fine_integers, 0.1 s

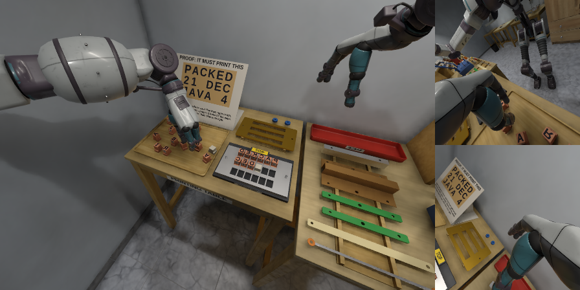R 685 -369 257, 0 0 -100, 100 0 0, 119, tips 21 -14 152, 30 130 154, 6 130 154. L 656 77 83, 0 -1 -100, 79 61 -1, 14, tips 21 -34 153, 23 -82 155, 8 -54 92. Base. Head -3 46. Camera 243 -4 491, 70 -3 -72, -5 -100 0
68486,-36920,25680,22212,22207,-1,11900,2128,-1353,15192,2995,12960,15360,574,13023,15450,65596,7705,8341,13886,28124,-193,1378,2142,-3396,15318,2329,-8239,15486,814,-5388,9246,0,0,0,-496,8000

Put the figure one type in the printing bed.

68458,-36894,25726,22211,22210,6,11900,2126,-1344,15195,2996,12954,15362,572,13017,15452,66297,9504,8356,16196,26940,-27,1394,2153,-3425,15321,2317,-8153,15480,854,-5365,9217,-6,4,1,-498,7999
